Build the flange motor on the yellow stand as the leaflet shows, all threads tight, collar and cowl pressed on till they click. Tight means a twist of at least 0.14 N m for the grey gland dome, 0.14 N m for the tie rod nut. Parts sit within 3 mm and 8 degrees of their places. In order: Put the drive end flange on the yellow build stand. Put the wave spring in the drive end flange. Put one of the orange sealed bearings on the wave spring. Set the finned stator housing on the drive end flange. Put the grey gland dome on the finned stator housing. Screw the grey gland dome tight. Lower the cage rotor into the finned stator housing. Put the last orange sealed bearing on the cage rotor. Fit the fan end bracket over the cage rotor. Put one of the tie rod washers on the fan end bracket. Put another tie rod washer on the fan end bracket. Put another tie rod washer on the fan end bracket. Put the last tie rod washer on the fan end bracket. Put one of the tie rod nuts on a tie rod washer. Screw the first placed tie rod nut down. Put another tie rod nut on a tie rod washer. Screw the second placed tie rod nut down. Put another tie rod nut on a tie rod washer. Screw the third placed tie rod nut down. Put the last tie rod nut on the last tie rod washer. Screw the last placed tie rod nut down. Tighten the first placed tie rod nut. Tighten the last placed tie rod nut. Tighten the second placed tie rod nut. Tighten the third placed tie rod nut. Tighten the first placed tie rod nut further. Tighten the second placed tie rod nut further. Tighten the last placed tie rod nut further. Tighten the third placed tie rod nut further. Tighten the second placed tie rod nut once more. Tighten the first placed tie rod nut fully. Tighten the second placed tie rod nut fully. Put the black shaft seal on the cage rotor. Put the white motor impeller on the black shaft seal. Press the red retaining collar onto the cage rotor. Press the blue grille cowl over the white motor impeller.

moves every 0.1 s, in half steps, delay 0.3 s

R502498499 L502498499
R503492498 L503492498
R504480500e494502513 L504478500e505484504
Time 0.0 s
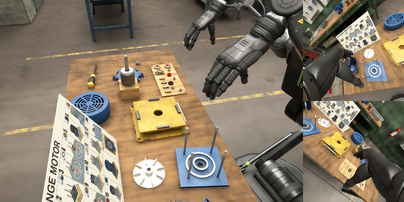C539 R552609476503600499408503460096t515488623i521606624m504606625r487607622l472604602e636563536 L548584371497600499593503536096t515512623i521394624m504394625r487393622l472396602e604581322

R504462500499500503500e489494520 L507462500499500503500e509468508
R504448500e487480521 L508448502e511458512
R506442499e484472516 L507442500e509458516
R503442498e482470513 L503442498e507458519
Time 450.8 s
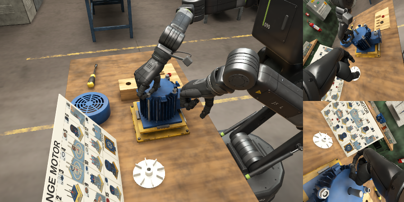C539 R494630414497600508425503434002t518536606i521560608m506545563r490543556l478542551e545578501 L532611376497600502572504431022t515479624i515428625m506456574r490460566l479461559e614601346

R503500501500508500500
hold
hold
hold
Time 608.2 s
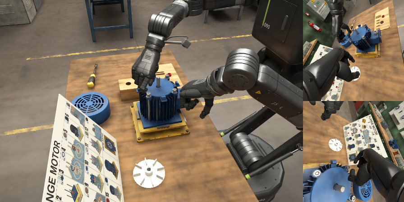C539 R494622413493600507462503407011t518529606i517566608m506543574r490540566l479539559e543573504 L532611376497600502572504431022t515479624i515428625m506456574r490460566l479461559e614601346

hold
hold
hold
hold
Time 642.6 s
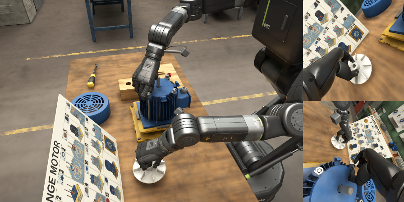C539 R494630413491600503465499406011t517529606i517565608m506544575r491540566l479539560e544579506 L496658362496600500599504486013t515472624i515434625m507455563r490458556l478458551e597613365

hold
R505498504e499492498
R505496504500502500500
hold
R502498503
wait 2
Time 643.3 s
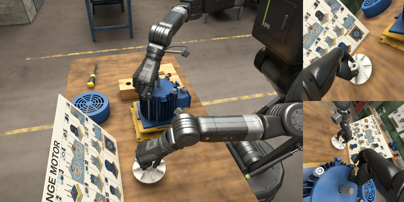C539 R494630413491600503464499407011t517529606i517565608m506544575r491540566l479539560e543577506 L496658362496600500599504486013t515472624i515434625m507455563r490458556l478458551e597613365

L501496502
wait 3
R504498502500502500500t500505500i501495500
Lt502488497r500499500
R504496502500502500500i501495500
R502496503500502500500t500502500
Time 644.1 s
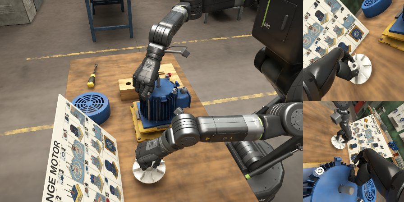C539 R494630413491600503464499407011t517529606i517565608m506544575r491540566l479539560e543577506 L496658362496600500599504486013t515472624i515434625m507455563r490458556l478458551e597613365

Lt501488497i501511497
R504498502500502500500t500498499i500498499 Lt500492498
Rt500501498i500495498m500500497r499500498l500500498 Li500503499
R502498503t500499500i500499500m500500499r499500500l500501500 Lt499509503i499491503m499502511r500503510l501503509
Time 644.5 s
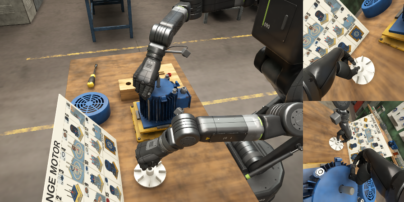C539 R495630413491600503463500407003t517534607i519560608m506544575r491540566l479539560e543577506 L496658362496600500599504486000t516462622i517444622m507455563r490457556l478458550e597613365

R502498503500498500500t500502500i500497499r500500499l500500499 Lt499504502i499497502m499502510r500503509l501503508
Rt501504499i501496498m500500497r500500497l501500497 Lt500498500i500503500m499501505r500501504l501501504
R502498503l501500497 Lt501490497i501511497m500500497r500500497l501499498
Ri501495498r500500497 Li501509497m500500497r500500497
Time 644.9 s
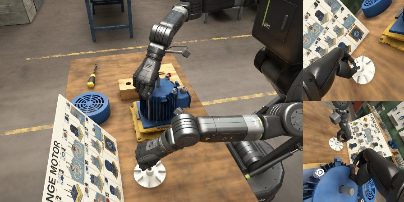C539 R495630413491600503462500408003t518533606i518559608m507544573r490540565l479539559e543577506 L496658362496600500599504486000t516462622i517442624m507457568r490459561l478460555e597612365

Rt500502499i500496499m500500497r500500497l501501498 Lt499510502i498491502m500500504r500500504l500501503
Ri500497499m500500497l501501498 Lt499511503i498490503r500500505
Rt500501500i500499499r500501497l500500498
Ri500498499m500499498r500501499l500501499 Ll501500501
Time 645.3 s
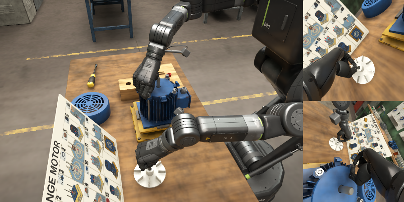C539 R494629413491600503463500407001t518535605i519558607m507544570r490540561l479539556e543577506 L496658362496600500599504486000t516459622i517447623m507457570r490460562l479460556e597613365

Rm499499500r500501500 Li500499500
R502500503498502501500t500504499i501495498l500500501
R503500505499506503500t500506498i501492497m500500499r499501499l500500499
R503502505499508503500m500500497r499501498l500501498
R503502505500508500500r500501497l501501498
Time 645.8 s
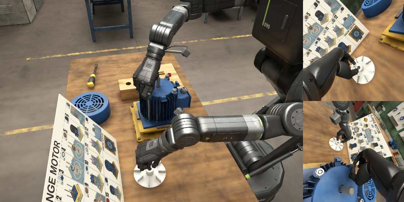C539 R495630413491600503463500407002t518535606i518559608m507544568r490541559l478541554e543577506 L496658362496600500599504486007t515469624i515438626m507457574r490460566l479461559e597613365

Rt500506498m500500497l501501498
Rt501506497m500500497r500501498
Rl500500499
Rm500501498
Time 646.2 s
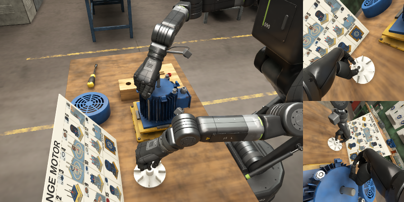C539 R495629413490599503459499409000t518535606i518557608m507544566r490542558l478541553e543577506 L496658362496600500599504486007t515469624i516438625m507457574r490460566l479461559e597612365

Ri501492496
hold
Rt500505499
hold
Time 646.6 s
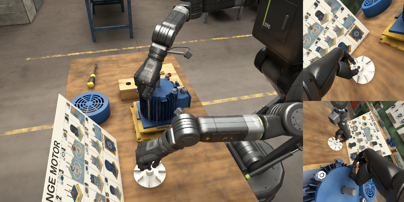C539 R495630413491599504458500409000t518536605i518558608m507545563r490543556l477541551e543577506 L496658362496600500599504486007t515469624i516438625m507457574r490460566l479461559e597612365

hold
R498500508500504500500t501507497i502491495
R496500509500506500500t501509496i502490495
R496502509500508500500
R496504509501508502500t499504501i500495500m499498512r500497510l501498508
hold
R492510509503504501500
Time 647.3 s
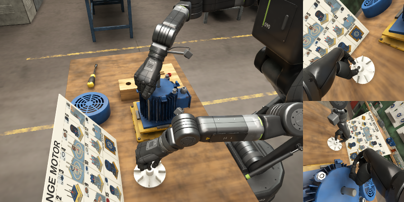C539 R495629413491600503457499410000t518536605i519557607m507546563r490543556l477541551e543576506 L496658362496600500599504486007t515469624i516438625m507457574r490460566l479461559e597612365

Ri501493499m500500502
Rt500505499l501500501
Rt501502498i501496497
Rt502507496i502492495m500499497r500500498l501500499
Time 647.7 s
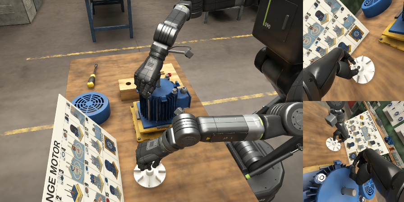C539 R495629413491600503453498411000t517536607i518557610m506544575r490540566l478539559e543576506 L496658362496600500599504486007t515469624i516438625m507457574r490460566l479461559e596612366

Rt502511494i502489493r500500497l501500497
Rt502513493i502487492m500500497r500500497
Rm500500497r500500497l501500497
R498502508t501506497i500496497m500499499r500500499l501500500
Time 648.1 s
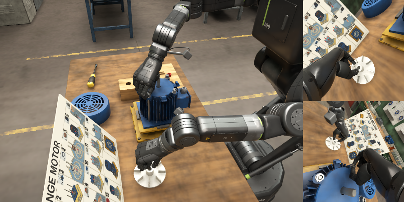C539 R494630413491600504453499412001t517535607i519557609m506544575r490540566l479539560e543576506 L496658362496600500599504486007t515469624i516438625m507456575r490460566l479461559e597612365

R498500508t500499501i499502501m500499501r500500502l500500502
R500498507t500497501i499503500
R499494505t500497501i500503500
R500490504t500496501i500502500l500500501
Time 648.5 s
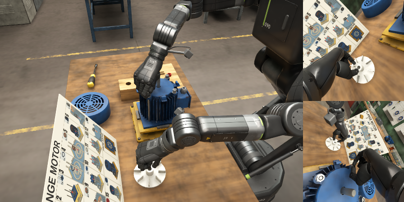C539 R495628413490599503453499412000t517536605i519556608m507544571r490540562l479539556e543576506 L496658362496600500599504487007t515469624i516438625m507457574r490460566l479461559e597612365

R504488502t500493502i499506500m500500501r500500501
R504490500t500495501
Rt500498499
hold
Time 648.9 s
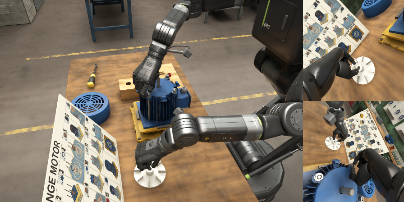C539 R494628413491599504453500412004t517533606i518560608m507543573r490540565l479539559e543575506 L496658362496600500599504486007t515469624i516438625m507457574r490460566l479461559e597612365

hold
Rm499500500
hold
hold
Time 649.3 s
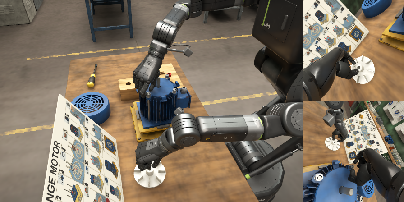C539 R494627413491599504453499412010t517529606i517566608m507544574r490540566l479539559e543575506 L496658362496600500599504486007t515469624i516438625m506457574r490460566l479461559e597613365

L507474505500502500500
L513448506500506500500t500502500i500498500
R502496503 L531420510500514500500
L549408518500524500500t500502500i500497500
L566406522500532500500t500503500i499497500
